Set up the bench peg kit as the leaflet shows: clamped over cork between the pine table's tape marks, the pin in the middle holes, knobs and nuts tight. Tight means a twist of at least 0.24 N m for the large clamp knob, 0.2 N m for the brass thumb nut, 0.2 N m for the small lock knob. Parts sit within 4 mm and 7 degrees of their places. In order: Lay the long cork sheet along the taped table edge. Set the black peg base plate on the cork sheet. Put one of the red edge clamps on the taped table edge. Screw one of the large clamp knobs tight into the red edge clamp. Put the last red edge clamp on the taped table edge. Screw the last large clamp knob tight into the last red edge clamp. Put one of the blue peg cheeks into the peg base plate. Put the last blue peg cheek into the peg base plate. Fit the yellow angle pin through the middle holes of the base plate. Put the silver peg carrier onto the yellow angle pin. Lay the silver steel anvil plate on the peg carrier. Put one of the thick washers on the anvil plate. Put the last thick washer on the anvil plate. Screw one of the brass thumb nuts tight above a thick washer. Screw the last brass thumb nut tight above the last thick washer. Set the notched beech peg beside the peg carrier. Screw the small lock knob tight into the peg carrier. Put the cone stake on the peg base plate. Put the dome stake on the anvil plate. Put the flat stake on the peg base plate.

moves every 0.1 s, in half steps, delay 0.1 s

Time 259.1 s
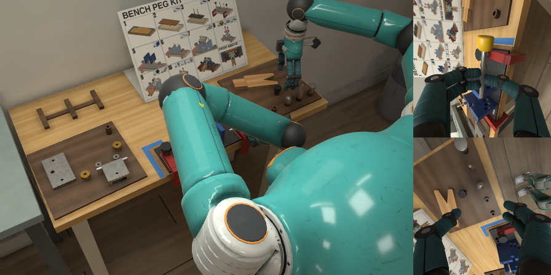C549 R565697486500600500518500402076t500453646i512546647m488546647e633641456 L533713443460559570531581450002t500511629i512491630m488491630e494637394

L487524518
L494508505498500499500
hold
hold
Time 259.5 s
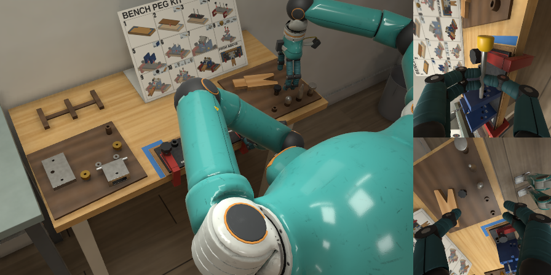C549 R565697486500600500518500402076t500453646i512546647m488546647e633641456 L531719447457556571529583452002t500511629i512491630m488491630e498639395

L495510507498500499500
L489520512497498498500
L485524514495496497500
L487520515
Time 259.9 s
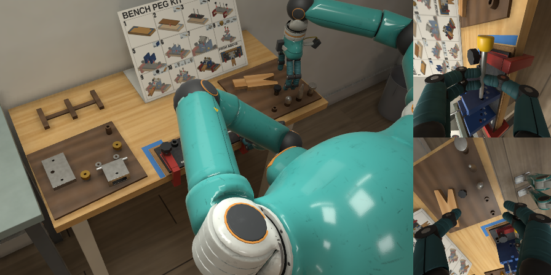C549 R565697486500600500518500402076t500453646i512546647m488546647e633641456 L530721448457557570530582451002t500511629i512491630m488491630e497640395

L491512509
L499504502498500499500
hold
hold
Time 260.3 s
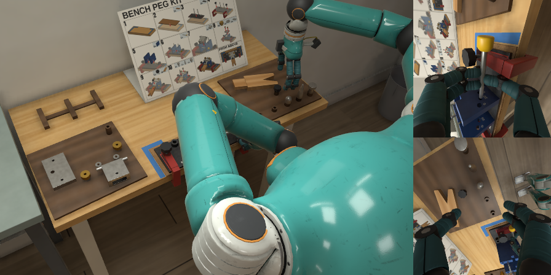C549 R565697486500600500518500402076t500453646i512546647m488546647e633641456 L528724450457559568532581450002t500511629i512491630m488491630e497642394

hold
L496500499
L492500497500498500500
L491500496499494502500
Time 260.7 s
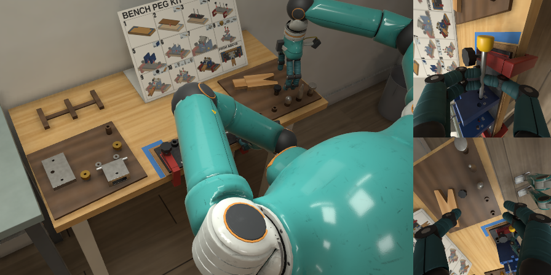C549 R565697486500600500518500402076t500453646i512546647m488546647e633641456 L527724450457559568532581450002t500511629i512491630m488491630e496642394

L491502496498492503500
L491502499497492505500
L491502499498490506500
L491502499499490504500
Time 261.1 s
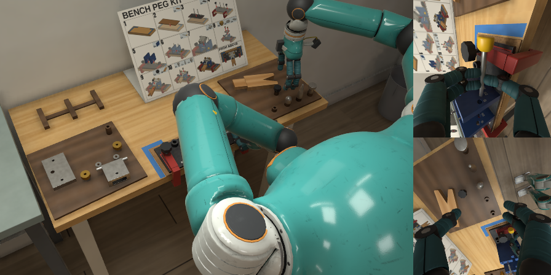C549 R565697486500600500518500402076t500453646i512546647m488546647e633641456 L525725449452559565532581450002t500511629i512491630m488491630e497643394

L492502497498494503500
L491500496498496503500
L489500495
L489500495
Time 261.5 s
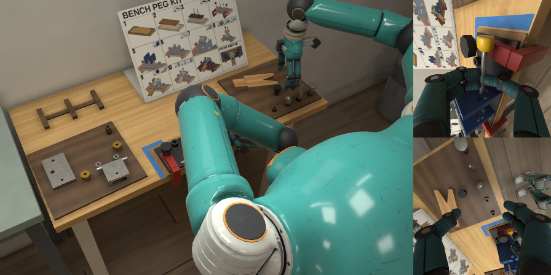C549 R565697486500600500518500402076t500453646i512546647m488546647e633641456 L523725448447558562532581451002t500511629i512491630m488492630e498643394

L492500494
L492500494
L491500496
hold
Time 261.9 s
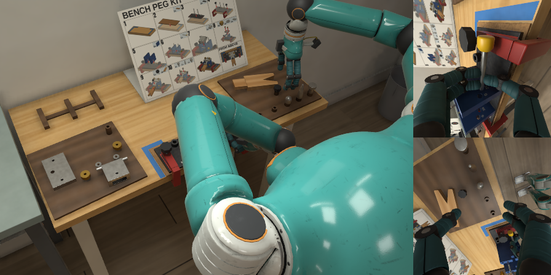C549 R565697486500600500518500402076t500453646i512546647m488546647e633641456 L521725447447558561532581451002t500511629i512491630m488492630e497643394

L498500499
Lt500493496i500507495
hold
Lt500494497i500506496m500505497
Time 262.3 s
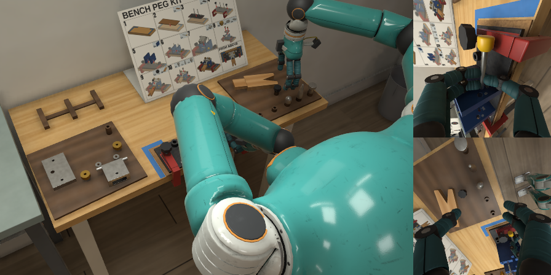C549 R565697486500600500518500402076t500453646i512546647m488546647e633641456 L520725447447558561532581451002t500511629i512491629m488492630e496643394

Lt500498499i500502499m500502499
Lt500501500i500499501m500499500
Lt500502500i500497501m500498500
Lt500503499i500496500m500497500
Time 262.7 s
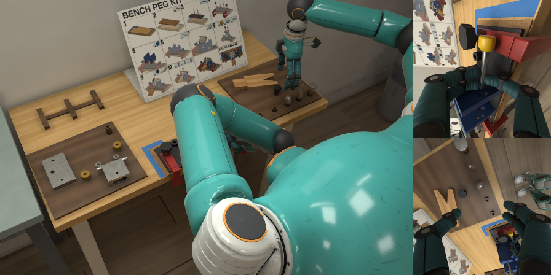C549 R565697486500600500518500402076t500453646i512546647m488546647e633641456 L520725447447558561532581451005t500512630i512490630m488490630e496643394

Lt500504500i500495500m500496500
Lt500504500i500495500m500495500
Lm500496500
Lm500497500
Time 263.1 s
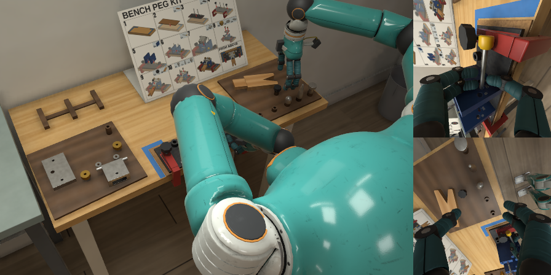C549 R565697486500600500518500402076t500453646i512546647m488546647e633641456 L520725447447558561532581451013t500516629i512485630m488486630e496643394

Lt500501500
L502500501
L511500508
L522502513
L527502514
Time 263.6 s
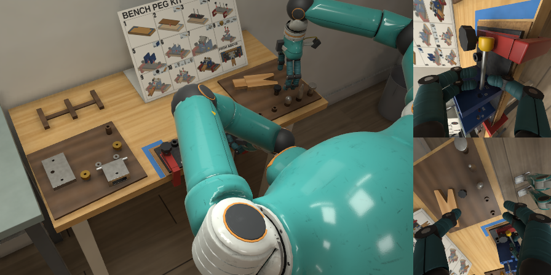C549 R565697486500600500518500402076t500453646i512546647m488546647e633641456 L521725448447558561532581451016t500517629i512484630m488484630e497643394

L525502513
L515502510
hold
L500500500
